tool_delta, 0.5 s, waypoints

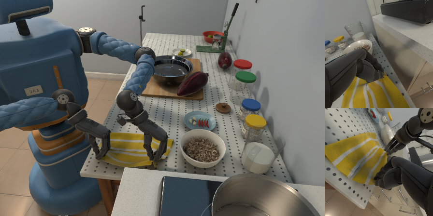R -207 588 494, -1 93 -36, 100 1 -2, 0, tips 15 40 124, 24 51 125, 6 51 125, -13 48 121. L -12 589 479, -4 93 -36, -100 0 10, 0, tips 16 -38 124, 24 -52 125, 6 -50 125, -13 -47 121. Camera 647, 2 61 79, 100 -3 0

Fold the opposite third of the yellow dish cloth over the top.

R521501474499462498500t506531485i498479490m500489494r500500500 L479499475502538501500t504469485i499517492m500510494r500500500
